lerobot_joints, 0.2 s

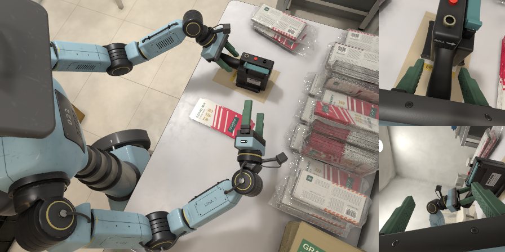R joints 28 16 -8 86 -83 55 0, 580 -114 216, 49 87 6, 39 -15 -91, 95. L joints 38 8 -10 75 37 -76 145, 627 147 74, 49 -47 -73, -70 -72 -1, 58. Torso joints 230. Camera 363 -384 999, 3 36 -93, 93 -35 -10
{"right_j1.pos": 28.1, "right_j2.pos": 15.6, "right_j3.pos": -8.1, "right_j4.pos": 86.0, "right_j5.pos": -82.6, "right_j6.pos": 54.7, "right_j7.pos": -0.1, "right_grip.pos": 86, "left_j1.pos": 37.9, "left_j2.pos": 8.1, "left_j3.pos": -10.2, "left_j4.pos": 75.3, "left_j5.pos": 37.2, "left_j6.pos": -75.8, "left_j7.pos": 145.5, "left_grip.pos": 53, "t1.pos": 230.2}

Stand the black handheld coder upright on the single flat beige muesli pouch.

{"right_j1.pos": 25.9, "right_j2.pos": 13.0, "right_j3.pos": -13.3, "right_j4.pos": 90.1, "right_j5.pos": -93.2, "right_j6.pos": 47.7, "right_j7.pos": 12.7, "right_grip.pos": 86, "left_j1.pos": 37.7, "left_j2.pos": 8.1, "left_j3.pos": -10.1, "left_j4.pos": 75.6, "left_j5.pos": 37.3, "left_j6.pos": -75.7, "left_j7.pos": 145.4, "left_grip.pos": 53, "t1.pos": 229.6}
